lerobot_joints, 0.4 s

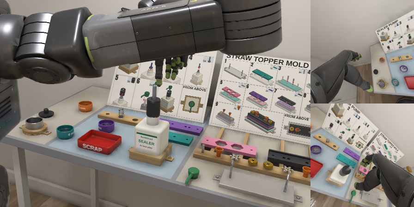R joints 47 109 -40 133 73 -66 61, 332 -438 262, -1 0 -100, 91 -41 -1, 63, tips 15 8 124, 24 85 126, 6 86 125, -10 40 66, -21 39 59. L joints 103 -8 -50 68 46 -115 56, 497 -81 472, 0 0 -100, -100 0 0, 96, tips 15 12 123, 21 -106 124, 4 -106 125, -13 -107 122, -28 -104 102. Torso joints 316. Camera -523 -413 516, 93 0 -36, 2 -100 5
{"right_j1.pos": 47.0, "right_j2.pos": 109.2, "right_j3.pos": -39.9, "right_j4.pos": 133.1, "right_j5.pos": 72.7, "right_j6.pos": -66.4, "right_j7.pos": 61.2, "right_grip.pos": 65, "right_thumb_x.pos": 15.0, "right_thumb_y.pos": 7.8, "right_thumb_z.pos": 124.3, "right_index_x.pos": 23.7, "right_index_y.pos": 85.4, "right_index_z.pos": 125.7, "right_middle_x.pos": 6.3, "right_middle_y.pos": 85.9, "right_middle_z.pos": 125.1, "right_ring_x.pos": -9.9, "right_ring_y.pos": 40.3, "right_ring_z.pos": 65.8, "right_little_x.pos": -21.5, "right_little_y.pos": 38.9, "right_little_z.pos": 59.2, "left_j1.pos": 103.2, "left_j2.pos": -8.1, "left_j3.pos": -49.8, "left_j4.pos": 68.0, "left_j5.pos": 46.2, "left_j6.pos": -115.4, "left_j7.pos": 56.5, "left_grip.pos": 100, "left_thumb_x.pos": 15.0, "left_thumb_y.pos": 12.0, "left_thumb_z.pos": 123.1, "left_index_x.pos": 21.1, "left_index_y.pos": -105.6, "left_index_z.pos": 124.2, "left_middle_x.pos": 4.0, "left_middle_y.pos": -106.2, "left_middle_z.pos": 125.3, "left_ring_x.pos": -12.6, "left_ring_y.pos": -106.9, "left_ring_z.pos": 121.5, "left_little_x.pos": -28.1, "left_little_y.pos": -104.4, "left_little_z.pos": 102.2, "t1.pos": 316.1}

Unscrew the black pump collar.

{"right_j1.pos": 43.0, "right_j2.pos": 88.9, "right_j3.pos": -26.9, "right_j4.pos": 133.6, "right_j5.pos": 62.4, "right_j6.pos": -96.1, "right_j7.pos": 79.0, "right_grip.pos": 66, "right_thumb_x.pos": 15.0, "right_thumb_y.pos": 8.1, "right_thumb_z.pos": 124.3, "right_index_x.pos": 23.7, "right_index_y.pos": 85.6, "right_index_z.pos": 125.7, "right_middle_x.pos": 6.2, "right_middle_y.pos": 86.1, "right_middle_z.pos": 125.1, "right_ring_x.pos": -9.9, "right_ring_y.pos": 40.3, "right_ring_z.pos": 65.9, "right_little_x.pos": -20.8, "right_little_y.pos": 39.3, "right_little_z.pos": 59.1, "left_j1.pos": 103.2, "left_j2.pos": -8.1, "left_j3.pos": -49.8, "left_j4.pos": 68.0, "left_j5.pos": 46.2, "left_j6.pos": -115.4, "left_j7.pos": 56.5, "left_grip.pos": 100, "left_thumb_x.pos": 15.0, "left_thumb_y.pos": 12.0, "left_thumb_z.pos": 123.1, "left_index_x.pos": 21.1, "left_index_y.pos": -105.6, "left_index_z.pos": 124.2, "left_middle_x.pos": 4.0, "left_middle_y.pos": -106.2, "left_middle_z.pos": 125.3, "left_ring_x.pos": -12.6, "left_ring_y.pos": -106.9, "left_ring_z.pos": 121.5, "left_little_x.pos": -28.1, "left_little_y.pos": -104.4, "left_little_z.pos": 102.2, "t1.pos": 316.0}
